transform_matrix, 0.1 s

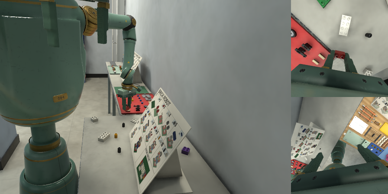R 451 -147 528, 0 0 -100, 0 -100 0, 110. L 77 487 73, 0 0 -100, -14 -99 0, 31. Base. Camera 797 -432 567, -51 79 -34, 83 55 6
right matrix: 1.000 0.000 -0.003 0.451 0.000 -1.000 0.001 -0.147 -0.003 -0.001 -1.000 0.528; gripper: 0.110
left matrix: 0.990 -0.139 -0.004 0.077 -0.139 -0.990 0.000 0.487 -0.004 0.001 -1.000 0.073; gripper: 0.031
base: 0.000 0.000 0.000

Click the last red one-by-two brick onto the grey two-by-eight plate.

left matrix: 0.972 -0.233 -0.004 0.108 -0.233 -0.972 0.000 0.503 -0.004 0.001 -1.000 0.096; gripper: 0.000
base: 0.000 0.000 -0.001
